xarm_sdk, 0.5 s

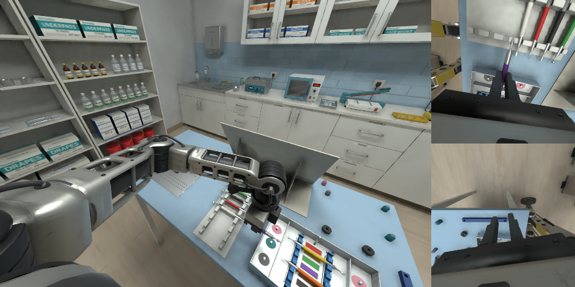R 300 -420 150, 0 0 -100, -100 -9 0, 22. L 379 35 80, -1 0 -100, 99 -16 -1, 9. Base. Camera 119 41 533, 74 38 -55, 46 -89 0
right.set_servo_cartesian([300.5, -420.5, 149.6, -180.0, -0.2, -84.7])
right.set_gripper_position(172)
left.set_servo_cartesian([379.2, 34.6, 80.0, -179.6, -0.2, 80.7])
left.set_gripper_position(67)
base.move(0.0, 0.0, 0.0)

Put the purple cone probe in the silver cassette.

right.set_servo_cartesian([300.4, -420.5, 149.6, -180.0, -0.1, -84.7])
left.set_servo_cartesian([370.0, -94.0, 79.1, -179.6, -0.1, 78.6])
left.set_gripper_position(44)
